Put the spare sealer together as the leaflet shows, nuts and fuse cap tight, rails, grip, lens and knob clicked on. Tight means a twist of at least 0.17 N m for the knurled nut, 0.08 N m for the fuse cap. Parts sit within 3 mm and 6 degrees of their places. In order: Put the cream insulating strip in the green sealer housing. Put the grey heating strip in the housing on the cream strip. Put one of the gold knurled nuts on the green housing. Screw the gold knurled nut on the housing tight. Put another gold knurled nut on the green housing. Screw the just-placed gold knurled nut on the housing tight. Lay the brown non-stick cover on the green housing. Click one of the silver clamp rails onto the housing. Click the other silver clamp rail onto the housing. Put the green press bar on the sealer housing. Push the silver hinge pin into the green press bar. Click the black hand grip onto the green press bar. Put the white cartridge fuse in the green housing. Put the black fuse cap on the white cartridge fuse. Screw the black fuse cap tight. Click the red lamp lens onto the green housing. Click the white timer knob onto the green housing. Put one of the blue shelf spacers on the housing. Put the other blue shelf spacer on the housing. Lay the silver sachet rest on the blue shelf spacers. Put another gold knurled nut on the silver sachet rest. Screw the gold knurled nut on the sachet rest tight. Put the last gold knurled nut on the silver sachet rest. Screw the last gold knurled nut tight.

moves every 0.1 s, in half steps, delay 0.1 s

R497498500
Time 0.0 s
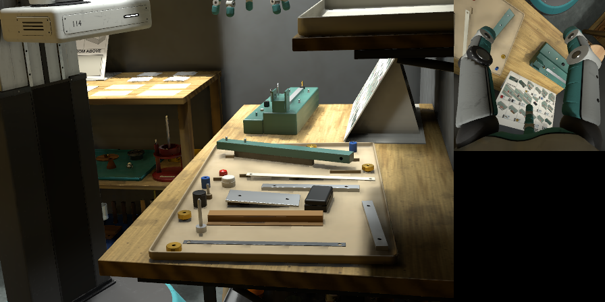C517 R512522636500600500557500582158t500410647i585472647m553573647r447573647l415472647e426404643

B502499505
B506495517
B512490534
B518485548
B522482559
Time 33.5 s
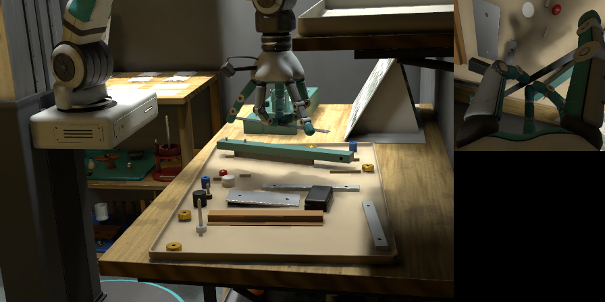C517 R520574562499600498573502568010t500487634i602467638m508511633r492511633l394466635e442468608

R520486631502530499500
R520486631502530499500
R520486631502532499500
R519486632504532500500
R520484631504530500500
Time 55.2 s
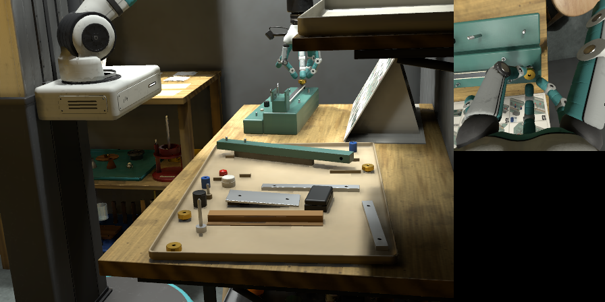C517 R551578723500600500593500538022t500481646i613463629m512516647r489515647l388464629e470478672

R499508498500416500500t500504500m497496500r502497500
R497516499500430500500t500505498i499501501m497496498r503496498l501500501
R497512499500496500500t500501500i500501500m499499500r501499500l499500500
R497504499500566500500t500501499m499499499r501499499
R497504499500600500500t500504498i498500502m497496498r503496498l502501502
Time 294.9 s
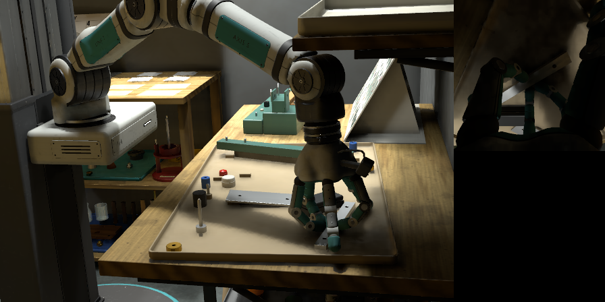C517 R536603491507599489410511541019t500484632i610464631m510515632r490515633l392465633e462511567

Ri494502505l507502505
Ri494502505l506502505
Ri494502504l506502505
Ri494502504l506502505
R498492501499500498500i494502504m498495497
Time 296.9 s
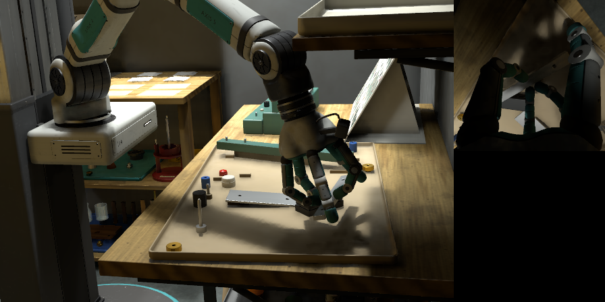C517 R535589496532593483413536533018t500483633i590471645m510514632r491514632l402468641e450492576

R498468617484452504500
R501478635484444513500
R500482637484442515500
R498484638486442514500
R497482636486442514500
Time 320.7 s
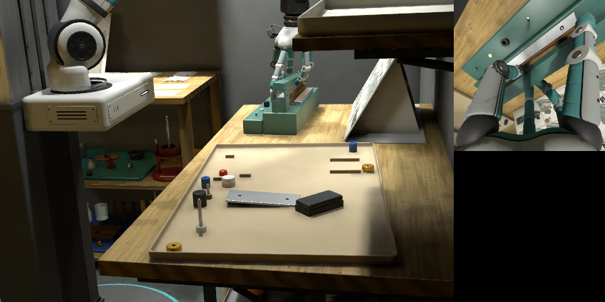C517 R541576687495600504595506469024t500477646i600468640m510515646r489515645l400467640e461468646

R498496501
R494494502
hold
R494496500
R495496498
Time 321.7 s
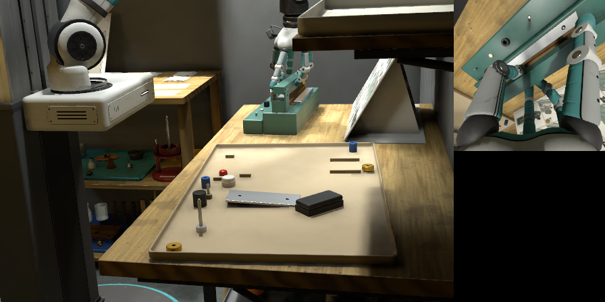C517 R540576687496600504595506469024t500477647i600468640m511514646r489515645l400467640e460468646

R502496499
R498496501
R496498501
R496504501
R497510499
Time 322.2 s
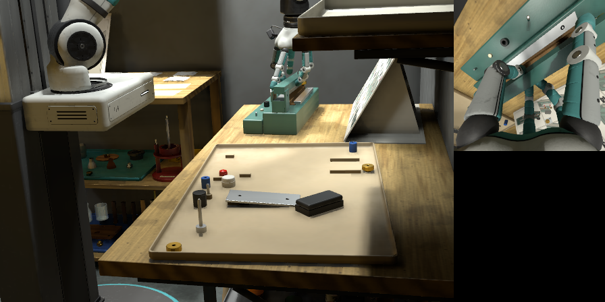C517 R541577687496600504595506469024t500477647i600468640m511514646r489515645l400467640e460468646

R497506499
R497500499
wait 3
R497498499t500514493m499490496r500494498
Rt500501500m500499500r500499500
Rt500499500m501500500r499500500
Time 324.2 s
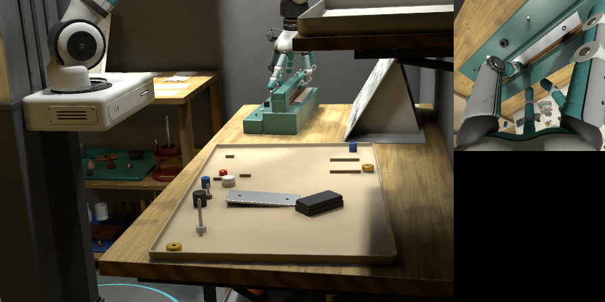C517 R540578687496600504595506469043t500470646i611464631m518524646r483524646l389464631e461469646

Rl497499497
hold
R499486498
R499466498
R497452497
R497450497
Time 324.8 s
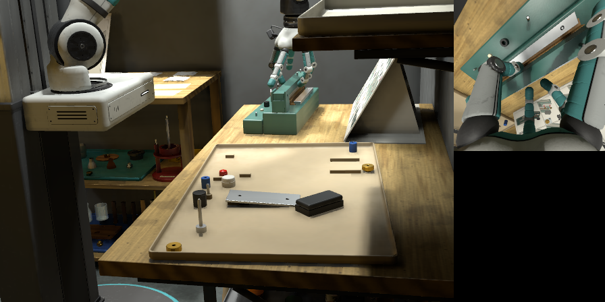C517 R541575687496600504595506469043t500470646i613464629m518524646r483524646l389464630e460468646

R497462499
R497482499
R497494499
hold
hold
R493478481t500503500m498498500r501498500l499500499
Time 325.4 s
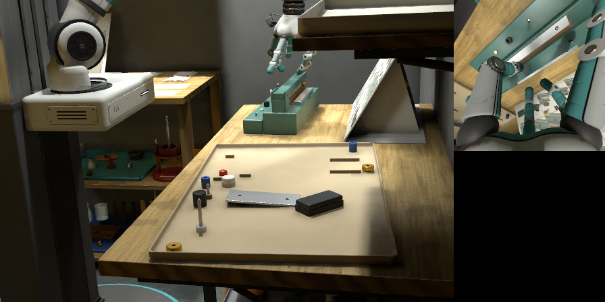C517 R540568687496600504595506469043t500470646i613464629m518524646r483524646l388464630e458466645

R485462456t500506500m496495500r504495500
R473472420t500509500m497496500r505493500
R464494390499500498500t500504500m497496500r503497500
R460506374t500504500m497496500r503496500
R459508372497498499500t500499500m499500500r500500501
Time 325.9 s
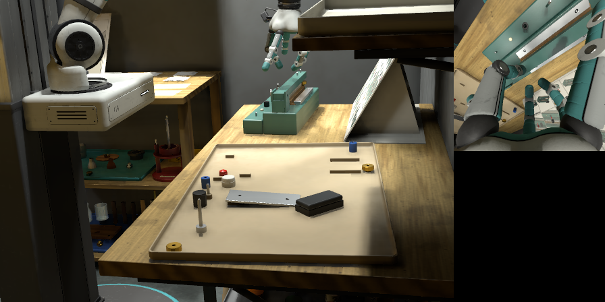C517 R535563671496600505595505469031t500478646i613464629m515520647r487518646l390464632e450459637

R462510373t500506498i498500502m497496498r503496498l499499499
R462510373t500501500i500499500m499499500r500499500l498499498
R459510372t500503498i499500500m498497498r502496498
R458510370497498499500t500508496i498501502m495492496r505492496l501500501
R459512372t500499501i501500499m500500501r500500501l498500498
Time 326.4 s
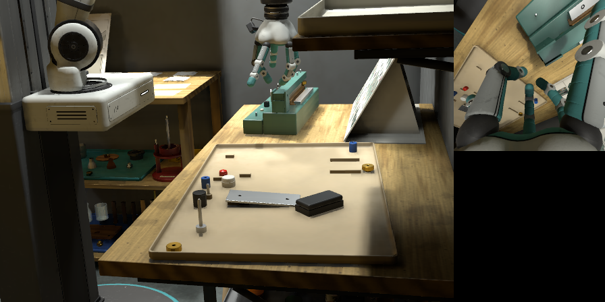C517 R525566636497600504595504470024t500480646i612463630m512517646r488516646l389464631e439452625

R461512371t500500501i501500499m500499500r501500500l499500499
R461510371497498499500t500504498i497501503m497497498r503497498l501500501
R461510371t500498501i501500499m501502501r498503501l497499497
R461510371t500497502r498503502
R458512370l497499497
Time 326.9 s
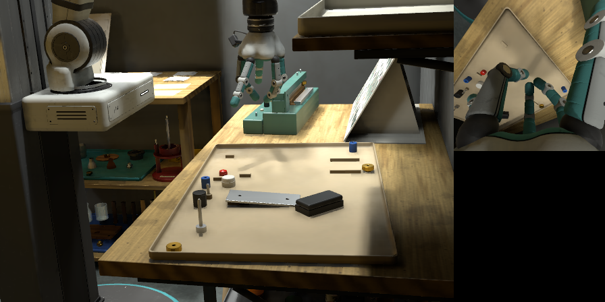C517 R512570598498600504596503471016t500484644i611464631m509513644r491513644l390464632e432450615

R460510370496498500500i503499497l497499497
R460510370
R461510371
R461512371
R461512371497498499500
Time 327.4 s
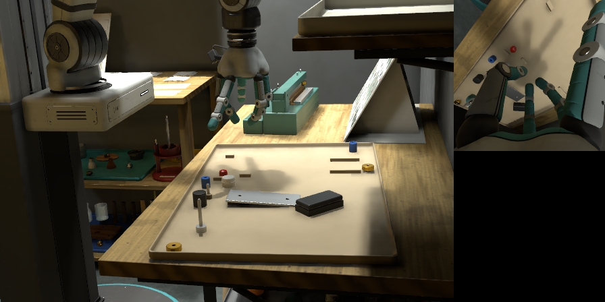C517 R501574563499600503596502472023t500480647i612464630m511516646r489516647l389464631e433452605

R462510369
R462510369
R461512371496500500500
R461512371
R461510371497498499500
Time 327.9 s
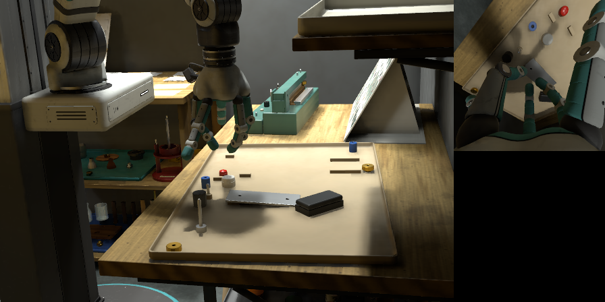C517 R491577532500600502596501473023t500480647i612464630m511516646r489516647l389464631e435456592

R462514373
R465518383
R475528413496500500500
R484534448
R494522479
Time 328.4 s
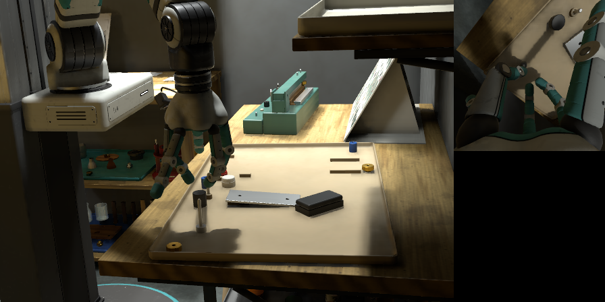C517 R482582501500600501597500474023t500480647i612464630m511516646r489516647l389464630e436466574

R498506494
hold
hold
hold
hold
R500498504
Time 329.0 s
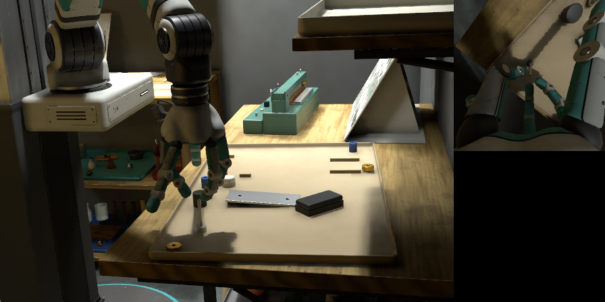C517 R481585498500600500597500474023t500480647i612464630m511516646r489516647l389464630e437468572

hold
hold
R501496502
hold
hold
R498512501
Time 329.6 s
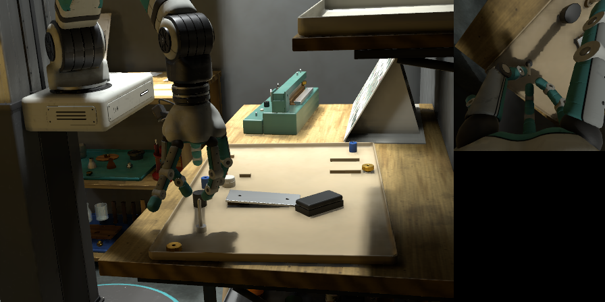C517 R481585498500600500597500474023t500480647i612464630m511516646r489516647l389464630e437468572

R499526503
R499530503
R499524503
R498520501
R498516501
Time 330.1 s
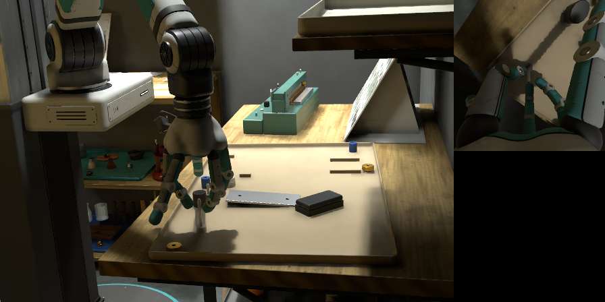C517 R481591498500600500597500474023t500480647i612464630m511516646r489516647l389464630e439470569

R498510501
hold
hold
hold
Rt500504500i501500499m499498500r502497500l499500499
Rt500505500m498497500r503496500
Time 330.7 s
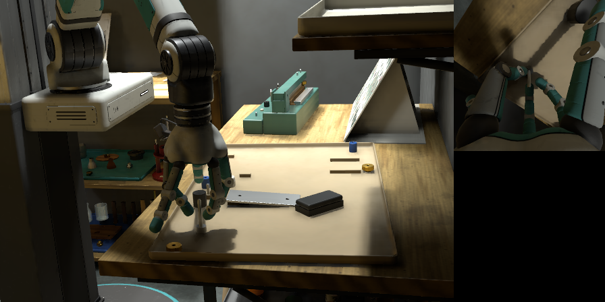C517 R481594498500600500597500474023t500481647i612464630m511516646r489516647l389464631e439471569

Rt500505500m498496500r503496500
Rt500505500m498496500r503495500l498499498
Rt500505500i502499498m497496500r503495500
Rt500505500m497496500r503495500
Rt500505500m497496500r504495499
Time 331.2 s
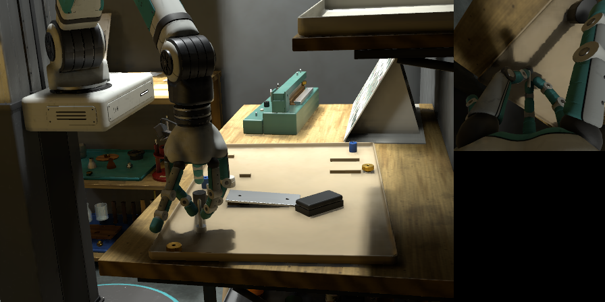C517 R481594498500600500597500474008t500489647i612464630m508511647r493509647l388464630e439471569

Rt500505500m497496500r504494501
R499498503t500502500m496496500r505495502
Rt500500499m496495500r501499498
Rt500505497m498498498r505495494
Rt500507496i497501502m498498497r504494493l502501502
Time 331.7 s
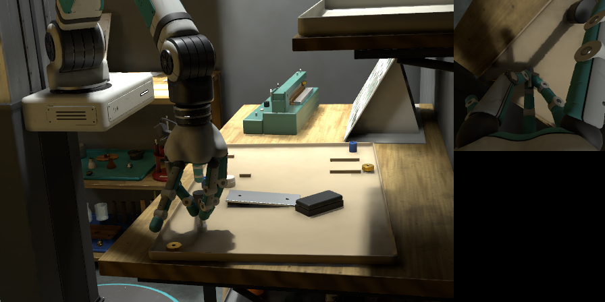C517 R481594498500600500597500474002t500490648i612464630m506507648r495506649l388464630e439471569

Rt500507497i496501504m499499497r503496496l504501503
Rt500505498i496501504l504501504
Rm498497498
R498490501i499500501r502495497
R498478501
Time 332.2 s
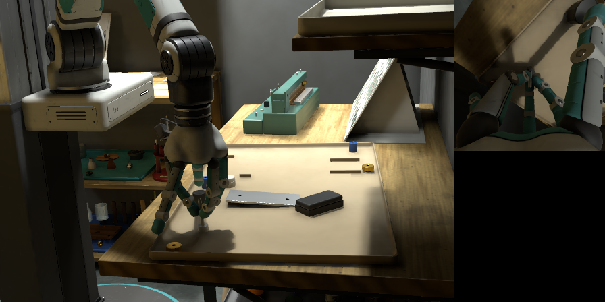C517 R481594498500600500597500474003t500492647i607465635m507509647r495507648l393465634e439471569

R498464501l501501501
R499454503
R499460503t500505497i499500501m498496498l502501501
hold
Rl502500501
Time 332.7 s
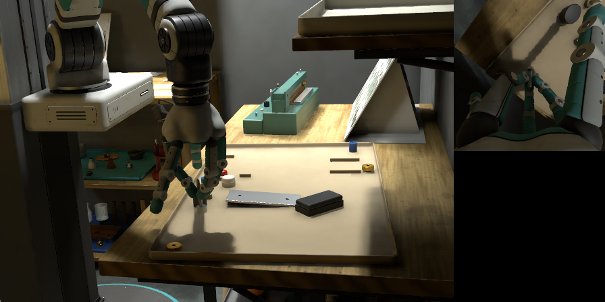C517 R481585498500600500597499474002t500492647i606465635m507508647r495507647l395466636e437467572

R498498501i499501501l505501503
hold
hold
R502498506490482508500
R505500509480464516500
R511502511474454523500m498495497l501501501
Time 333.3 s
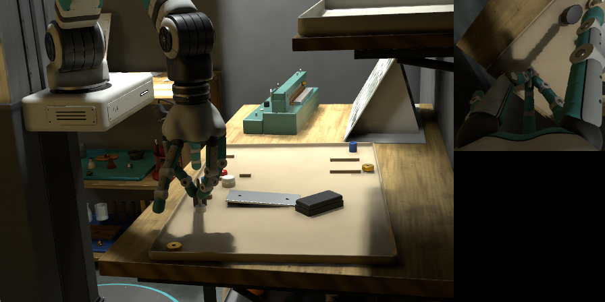C517 R481585498498600497598501479002t500492647i605466636m507508647r495507647l400467639e437467573

R509504512472450528500t500506497i499500500l502501502
R511502513474446534500
R511502513476446537500i499500500
R509504512477450539500i496501503
R509504512478452543500i494502504
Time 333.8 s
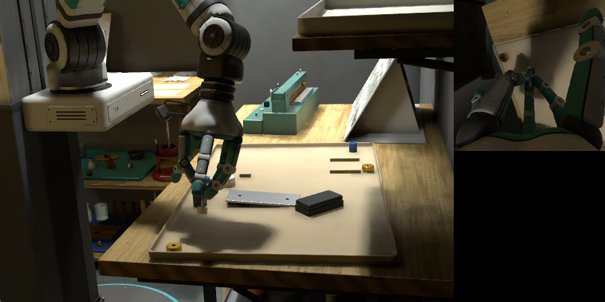C517 R484586500479593469593529523002t500492647i604466636m507508647r495507647l401468640e444466580

R511504511481454546500
R509506512483456550500
R508508510486458553500
R508514510487464550500
R505528507490476536500
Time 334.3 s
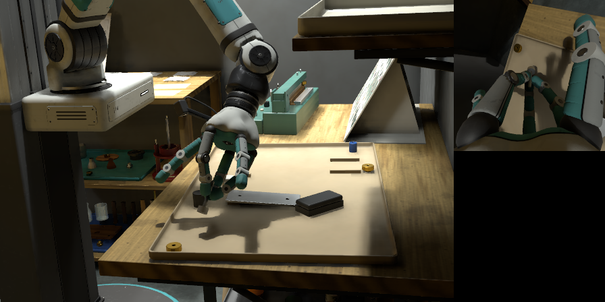C517 R486587502461572442554569549002t500492647i598468640m507508647r495507647l402468641e455470583

R501540504495488519500
R498534501498496507500t500505497m498496498r502496498
R498522501i501500499m498497498l499500499
R498510501i502499499l498499498
Ri503499498
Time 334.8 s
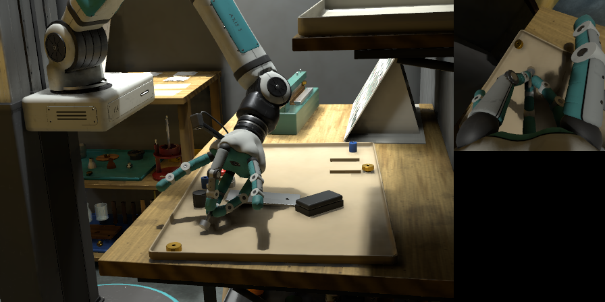C517 R487596503456562435534579551002t500492647i598468640m507508647r495507648l402468640e462478582

Rm498496498l498499498
hold
hold
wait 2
R498500501
hold
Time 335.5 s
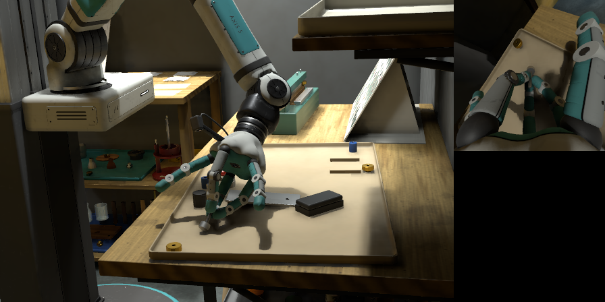C517 R487596503456562435534579551002t500492647i601467638m507508647r495507648l399467638e462478582

hold
R497498499
hold
Rt500502499m499498499r501498499
Rt500499500m499500500r501500500
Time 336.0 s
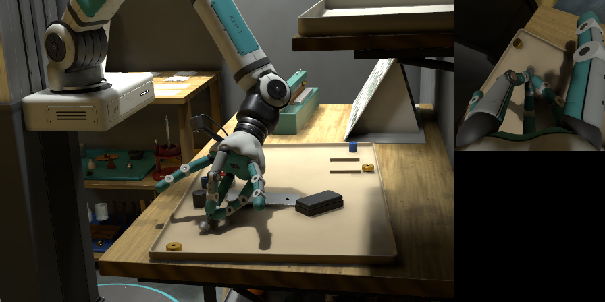C517 R487596502456562435534579551002t500492647i601467638m507508647r494507648l399467638e462478581

Rm500501500r500501500
Rm501501500r499501500
Rt500499500
Rm501501500r499501500
Rt500495500i501500500m503504500r497504500l499500500
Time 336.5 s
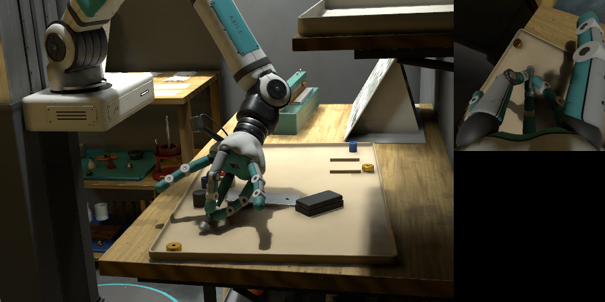C517 R487596502456562435534579551006t500490647i601467638m508510647r493508648l399467638e462478581

Rt500492499i506498496m504506499r495507499l494498496
Rt500490499i508497494m505509499r494509499l492498495
Rt500491500i508497493m505508500r495508500l491497493
Ri506498494r496506500
Ri504499496m501502500r498503500l497499497
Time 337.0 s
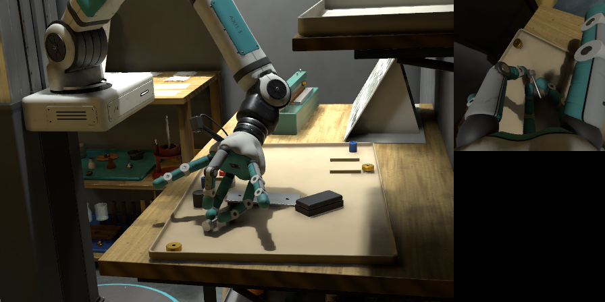C517 R487596502456562435534579551028t500478647i609464632m514519647r487517647l390464632e462478581

Ri503499497l496499496
Rm499499500l496499496
hold
Rl497499497
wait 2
R501496502509500495500
R501494502518500486500
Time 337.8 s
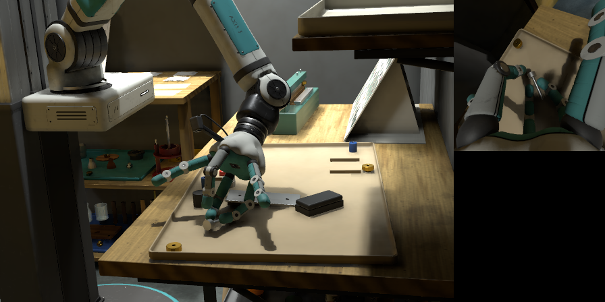C517 R487596503457563435535578552030t500477647i612463629m513519647r486518647l390464632e462478581

R500490500529500480500
R500490500536502476500
R502490499539502472500
R502490499540502471500
R502488499543502473500
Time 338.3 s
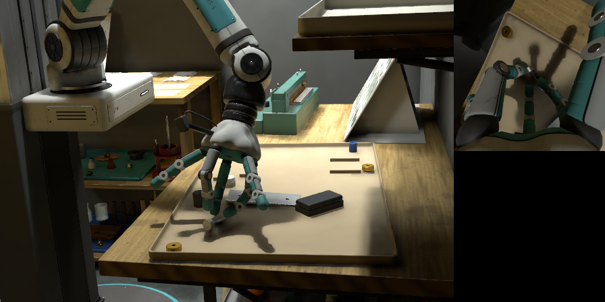C517 R488595503474589461551547573030t500477647i612463629m513518647r486518647l390464632e451470580

R502490499543502473500
R502490499540502471500
R502492499537502473500
R502492499531500480500
R501496502522500485500
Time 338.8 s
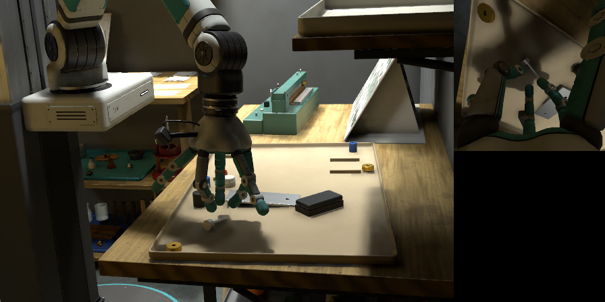C517 R490593504497600495558506581030t500477647i612463629m513518647r486518647l390464632e443470573

R501496502512500491500
hold
hold
hold
hold
R479500485
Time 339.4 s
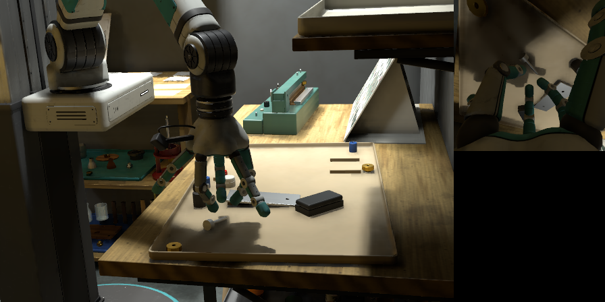C517 R490593504501600500558500581030t500477647i612463629m513518647r486518647l390464632e442470572

R461502472501502502500
R467516476
R485532489500500500500
R495534498
R496526501
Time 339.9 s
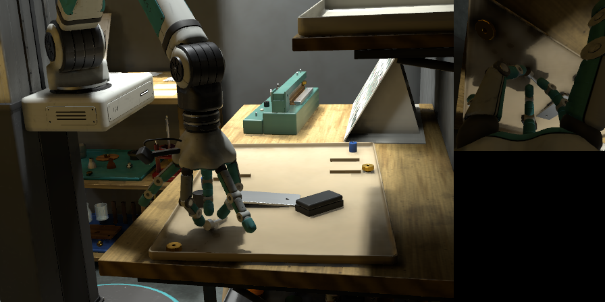C517 R484599499500600501558500581030t500477647i612463629m513518647r486518647l390464632e441473567

R499512503
R499502503
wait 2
Rt500504500m498497500r502497500
Rt500506500m497496500r503496500
Rm497496500r503496500
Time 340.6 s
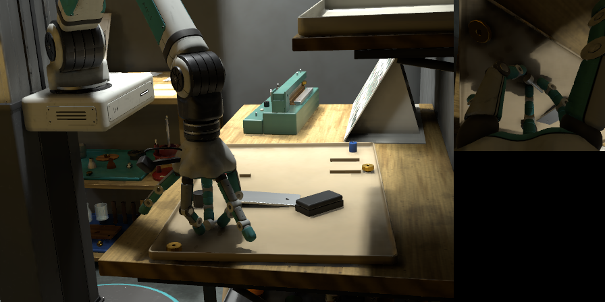C517 R484600499500600500559500581027t500479647i612463629m513518647r487518647l390464632e442474567

Rt500506500m497496500r503496500
Rt500506500m497496500r503496500
Rt500506500m497495500r503496500
Rt500506499m499499499r501499499
Rt500505497i500500501m496496497r504496497
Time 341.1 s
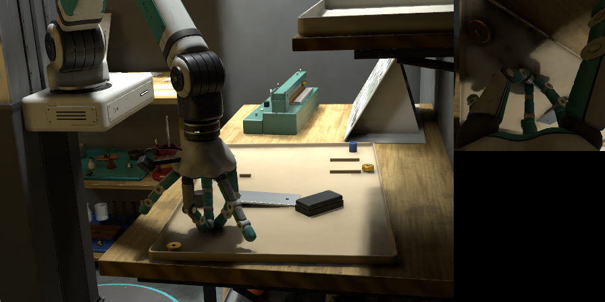C517 R484600499500600500559500581014t500487648i612463629m510512648r490513648l390464632e442474567

Rt500513491i498501502m492490492r509490492l501500500
Rt500519485i495502505m487484487r513483487l503501503
Rt500520485i494502505m487483486r513483486l505502505
Ri494502505m487484487r513484487l505502504
Rt500518488i494502505l505502504
